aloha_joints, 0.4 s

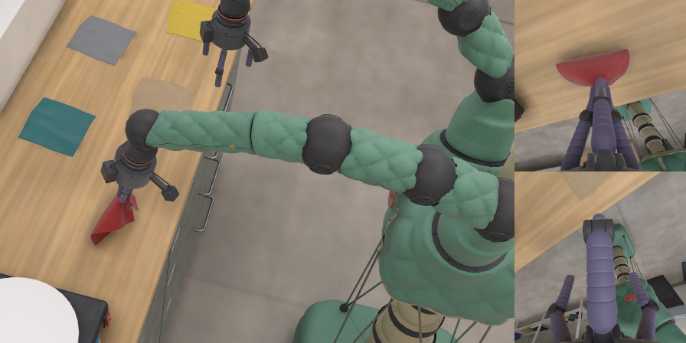R joints -9 45 -4 80 -22 64 20, 628 -124 213, 0 0 -100, 0 -100 0, 102. L joints 2 61 6 49 -20 55 16, 755 197 94, 17 -6 -98, 16 -98 9, 4. Torso joints 321. Camera 461 1204 1494, 2 -64 -77, -97 -21 15
[0.039, 1.059, 0.102, 0.860, -0.342, 0.954, 0.277, 0.04, -0.163, 0.790, -0.066, 1.391, -0.387, 1.115, 0.351, 1.00, 0.321]

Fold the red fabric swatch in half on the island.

[0.054, 1.162, 0.095, 0.777, -0.325, 0.875, 0.256, 0.01, -0.163, 0.789, -0.066, 1.391, -0.387, 1.115, 0.350, 1.00, 0.322]
